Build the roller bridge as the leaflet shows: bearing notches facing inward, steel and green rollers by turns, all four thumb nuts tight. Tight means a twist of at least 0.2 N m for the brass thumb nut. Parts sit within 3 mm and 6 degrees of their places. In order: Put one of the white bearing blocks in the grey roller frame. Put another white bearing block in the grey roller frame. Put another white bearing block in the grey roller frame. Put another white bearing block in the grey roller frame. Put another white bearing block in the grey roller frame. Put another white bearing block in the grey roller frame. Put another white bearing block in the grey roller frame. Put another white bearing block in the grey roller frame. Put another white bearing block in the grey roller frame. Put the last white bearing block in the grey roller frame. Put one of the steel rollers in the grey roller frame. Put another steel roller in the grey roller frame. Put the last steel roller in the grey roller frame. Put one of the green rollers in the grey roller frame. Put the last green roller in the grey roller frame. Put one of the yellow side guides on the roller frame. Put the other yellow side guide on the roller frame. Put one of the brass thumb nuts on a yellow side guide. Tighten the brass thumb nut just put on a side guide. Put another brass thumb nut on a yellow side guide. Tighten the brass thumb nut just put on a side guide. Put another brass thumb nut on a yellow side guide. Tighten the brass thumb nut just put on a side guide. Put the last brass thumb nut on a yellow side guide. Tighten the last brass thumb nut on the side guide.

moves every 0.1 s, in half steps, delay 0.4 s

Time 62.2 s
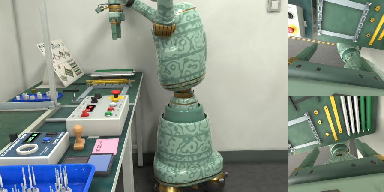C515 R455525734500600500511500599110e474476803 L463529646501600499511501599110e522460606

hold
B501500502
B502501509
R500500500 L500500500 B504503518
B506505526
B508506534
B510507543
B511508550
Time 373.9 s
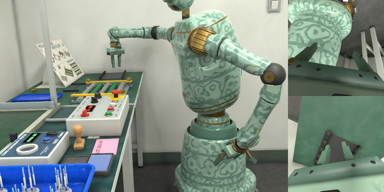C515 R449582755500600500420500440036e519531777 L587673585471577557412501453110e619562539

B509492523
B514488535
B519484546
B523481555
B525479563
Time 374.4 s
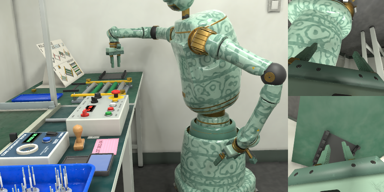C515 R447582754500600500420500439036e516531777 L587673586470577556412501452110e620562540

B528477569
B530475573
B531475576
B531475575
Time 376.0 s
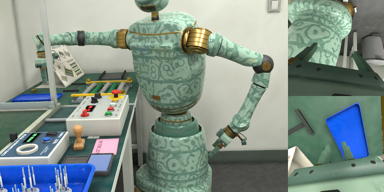C515 R362583656500600500476500403036e403531718 L577673613441577525462501407110e632562599

hold
hold
hold
R492500509
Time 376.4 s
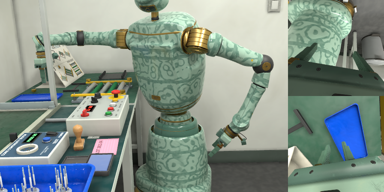C515 R362583656500600500476500403036e402531717 L577673614441577525462501407110e632562599

R482500521
R463500538
R447500554
R433500567
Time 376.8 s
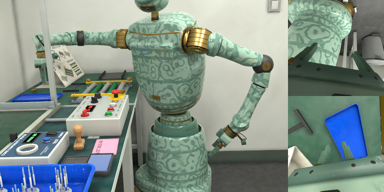C515 R362583656500600500476500403036e402531718 L577673614441577525462501407110e632562599

R426502574
R429502573
R436504566
R451516550
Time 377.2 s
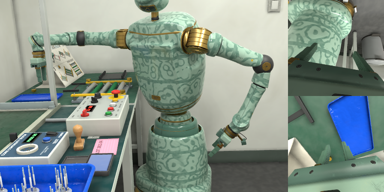C515 R353583666500600500476500403036e403531719 L577673614441577525462501407110e632562599

R468530532
R484532514
R495528504
R500516500
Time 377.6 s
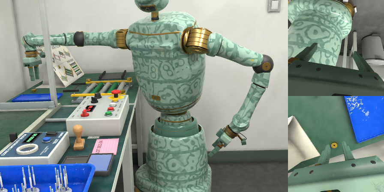C515 R338584681501600500476500403036e402531717 L577673614441577525462501407110e632562599

hold
hold
hold
R495510504
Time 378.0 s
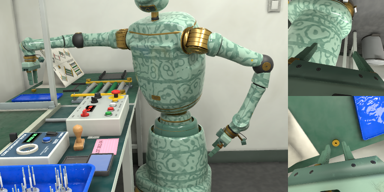C515 R335591684500600500476500403036e401533715 L577673614441577525462501407110e632562599

R490522508
R492524505
R496522502
R499524502
R500526500
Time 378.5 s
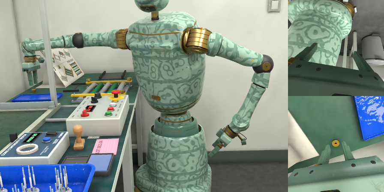C515 R334592684500600500476500403036e401534715 L577673614441577525462501407110e632562599

R500520500
R500512500
hold
hold
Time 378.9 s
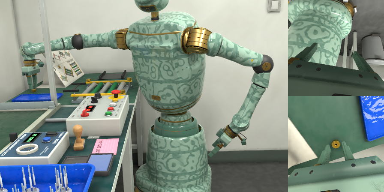C515 R333597685500600500476500403036e400535713 L577673614441577525462501407110e632562599

R502500501500500500481
hold
R500500500
hold
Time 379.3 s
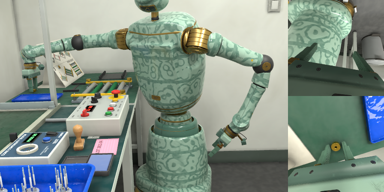C515 R333601685500600500476500403036e400536713 L577673614441577525462501407110e632562599

hold
hold
R500488500
R500474500
R500454500e501480503
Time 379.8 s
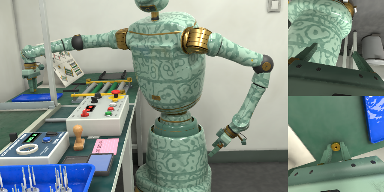C515 R333601685500600500476500403026e400536713 L577673614441577525462501407110e632562599

R500436500
R506430494500496500500
R516438486500492500500
R537458469501484498500
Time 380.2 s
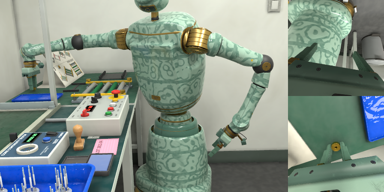C515 R333597685500600500476500403026e400536713 L577673614441577525462501407110e632562599

R559478450501476498500
R575492434501470498500
R586498425498464499500
R590500422499460497500
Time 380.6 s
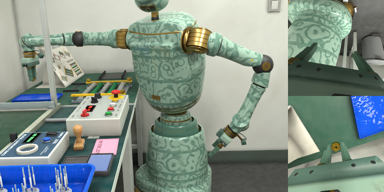C515 R335583682499600500481500402026e401531715 L577673614441577525462501407110e632562599

R593500422499460497500
R591500421499462497500
R592498419499462497500
R592498419499460497500e483494470
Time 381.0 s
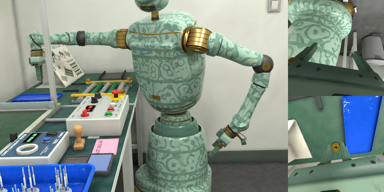C515 R350582670499600500502500400026e404531720 L577673614441577525462501407110e632562599

R594500420499460497500e482492465
R591500421498460499500e478494453
R590500420498462499500
R591502418499462497500
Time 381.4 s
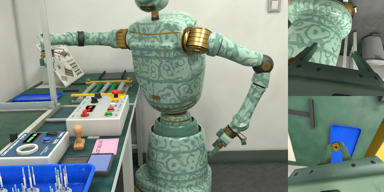C515 R373581650499600501534501406026e402531718 L577673614441577525462501407110e632562599

R590500420499462497500
R578500434498468499500
R561502449498474499500
R537512469499484497500
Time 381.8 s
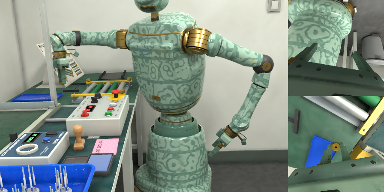C515 R393581633499600500560501420026e398530708 L577673614441577525462501407110e632562599

R517520485500494500500
R506514494500498500500
hold
hold
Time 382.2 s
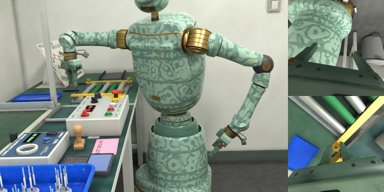C515 R408582620500600500577500436026e394529693 L577673614441577525462501407110e632562599

R499504497
R495508492
R495510490
R496512488
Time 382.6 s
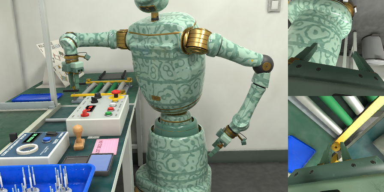C515 R409584618500600500578500437026e394531690 L577673614441577525462501407110e632562599

R498512492
R499512497
R499510502
R499506502500504500500
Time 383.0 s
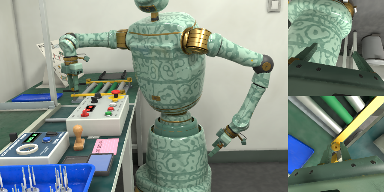C515 R409586617500600501578500437026e393532688 L577673614441577525462501407110e632562599

R500504500500522500500
R501500498499546502500
R499498497497576501500
R501498498498602499500
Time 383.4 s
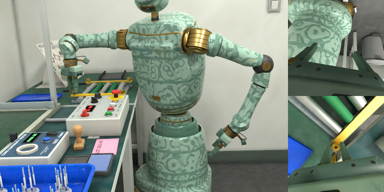C515 R408589616500600500578500437026e393533687 L577673614441577525462501407110e632562599

R501498498500614500500
R502498497500616500500e502474494
R500498496500616500500
R500498496500616500500
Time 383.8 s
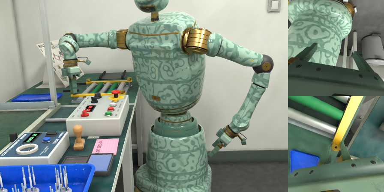C515 R408589616500600500543500410026e393532688 L577673614441577525462501407110e632562599

R500498496500614500500
R500498493500616500500
R500498493497616501500
R500498493497616501500
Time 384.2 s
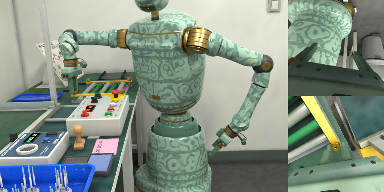C515 R407589617500600500457500410026e394527687 L577673614441577525462501407110e632562599

R497498493497616501500e503474495
R497498493500614500500
R497498493500616500500
R497498493499616502500
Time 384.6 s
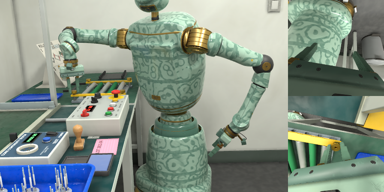C515 R408590618500600500403500476026e394524687 L577673614441577525462501407110e632562599

R496498495498616503500
R496498495499614502500
R496498495499614502500
R496498495499612502500
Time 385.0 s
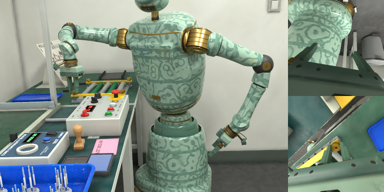C515 R408590618501600501420500559025e395519686 L577673614441577525462501407110e632562599

R496498495499590502500
R496498495499562502500
R496498495499532502500
hold
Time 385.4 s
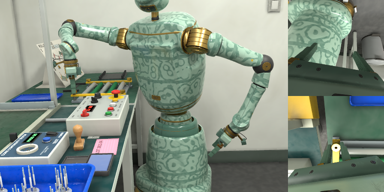C515 R409590618501600500493500600025e395514685 L577673614441577525462501407110e632562599

R496498495499502502500
hold
R496498495499496502515
R498498496499478502508
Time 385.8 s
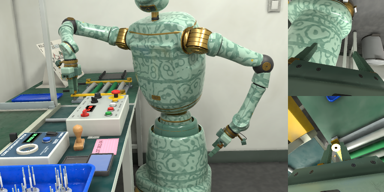C515 R409590617501600500532500595025e396512684 L577673614441577525462501407110e632562599

R498500496499454502500
R501502498500422500500e497510501
R502500501500398500500
R502498501500388500500
R502500501500386500500
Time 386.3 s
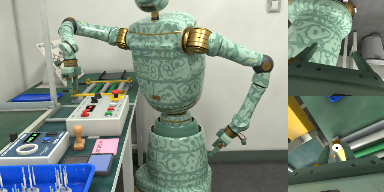C515 R409589617500600500526500597039e396512684 L577673614441577525462501407110e632562599

R500500500499386502500
R500500500499386502500
R500500500500386500500
R499500502500386500500
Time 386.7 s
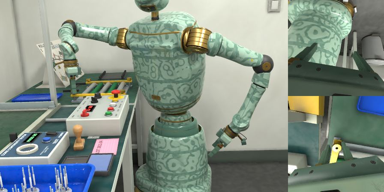C515 R408590617500600500456500590033e395515685 L577673614441577525462501407110e632562599

R499498502500386500500
R502498501500384500500
R503500499499386502500e499510497
R500500500499386502500
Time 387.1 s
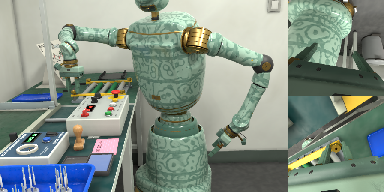C515 R408590617500600499403500523033e394521686 L577673614441577525462501407110e632562599

R500500500500386500500
R500500500500386500500
R502500501499386502500
R502500501499386502500
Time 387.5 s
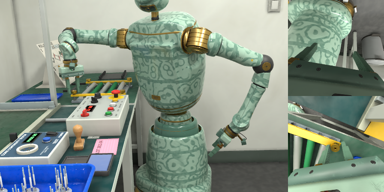C515 R407590616500600500420500440033e394525687 L577673614441577525462501407110e632562599

R500500500500386500500
R500498500500390500500
R500498500500412500500
R500500500500444500485
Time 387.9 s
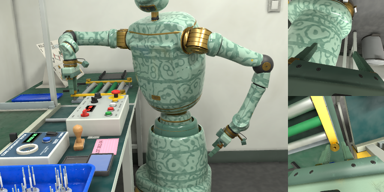C515 R407590616501600500484500401033e394529687 L577673614441577525462501407110e632562599

R500500500500492500500
R500498500499536502500
R502498501500576500500
R503498499500604500500
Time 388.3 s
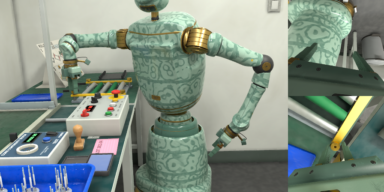C515 R408590615500600500568500427033e394533687 L577673614441577525462501407110e632562599

R503498499500614500500e500474496
R504498498498618499500
R504498498498618499500
R505498496498616499500
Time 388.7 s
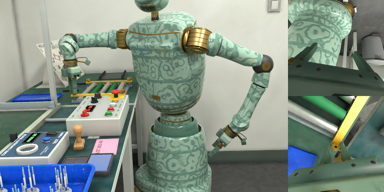C515 R408590616500600500552500414025e394532687 L577673614441577525462501407110e632562599

R504500493498616499500
R503498492498616499500
R503498492498618499500
R501498491498618499500e503474492
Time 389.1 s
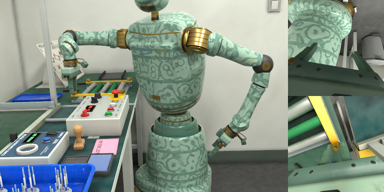C515 R407590617500600500467500405025e394528688 L577673614441577525462501407110e632562599

R499498490497616501500
R498498489497616501500
R498498489497618501500
R495498490497618501500
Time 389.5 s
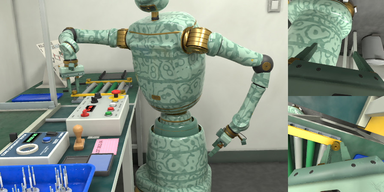C515 R407590618500600501406500465025e394524687 L577673614441577525462501407110e632562599

R495498490499616502500
R494498491498616503500
R494498491498618503500
R493498493498614503500e505474492
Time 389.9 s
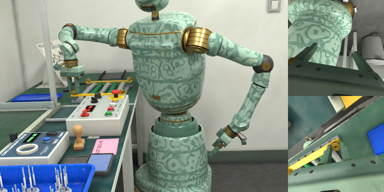C515 R409590618501600501413500550025e395519686 L577673614441577524462501407110e632562599

R493498493498590503500e506472494
R492498495498562503500
R493498496498532503500
R493498496499512502500
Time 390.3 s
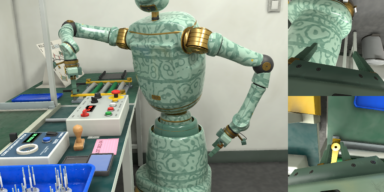C515 R410590618501600501483499599025e395515685 L577673614441577524462501407110e632562599

hold
hold
R494498498498478503515
R496498500498452503507
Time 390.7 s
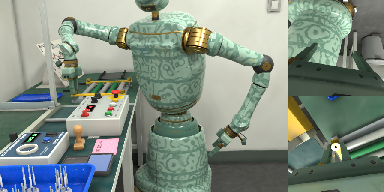C515 R410590617501600500531499595025e396511684 L577673614441577525462501407110e632562599

R499500502499422502500
R502498501500398500500
R500498500500388500500
R500500500500386500500
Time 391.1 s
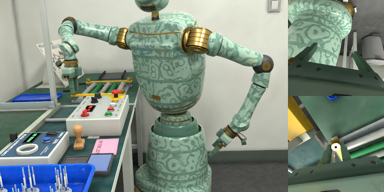C515 R409590617500600500526500597039e396511684 L577673614441577525462501407110e632562599

R500500500500386500500
R500500500499386502500
R502500501499386502500
R502500501500386500500
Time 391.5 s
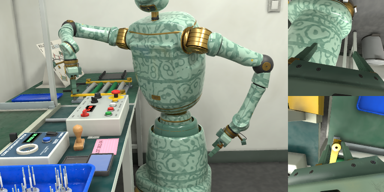C515 R409590617500600500456501590032e395516685 L577673614441577525462501407110e632562599

R500500500500386500500
R500500500500386500500e498514503
R500500500499386502500
R500500500499386502500
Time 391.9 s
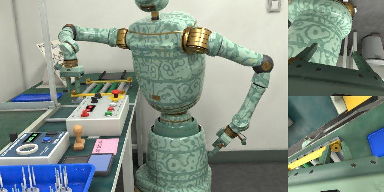C515 R408590617500600499403500523032e394521687 L577673614441577525462501407110e632562599

R502498501500386500500
R499498502500386500500
R499500502499384502500
R502500501499384502500
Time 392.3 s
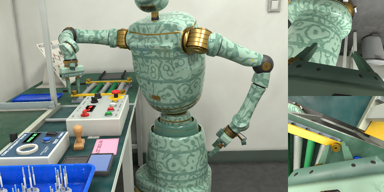C515 R408590617500600499420500440032e394525687 L577673614441577525462501407110e632562599

R502500501500386500500e500512500
R500500500500392500500
R500498500500414500500
R500500500500444500485
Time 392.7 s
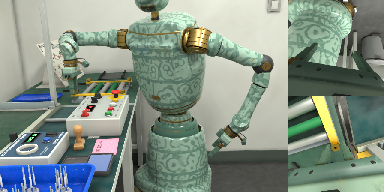C515 R408590616500600500496500400032e394530688 L577673614441577525462501407110e632562599

R500500500499490502500
R502500501499536502500
R502500501500576500500
R502500501500602500500
